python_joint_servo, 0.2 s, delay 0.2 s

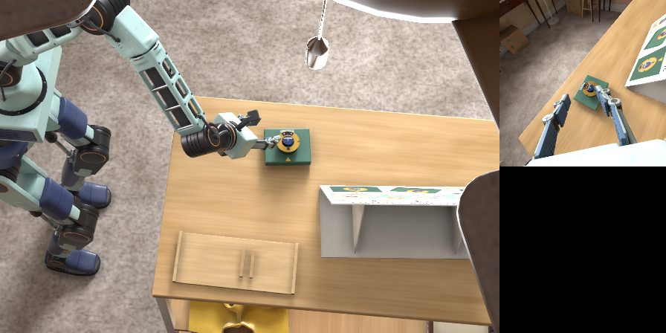R joints -3 43 -31 100 -98 -58 -124, 636 -36 989, 46 49 -74, 73 -68 1, 61. Torso joints 406. Camera 655 -930 2807, -2 40 -92, 100 9 1
arm.servo_j([-0.049, 0.750, -0.533, 1.752, -1.711, -1.006, -2.172])
arm.gripper.move(0.061)
torso.move(0.406)

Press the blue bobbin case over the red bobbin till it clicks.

finish()
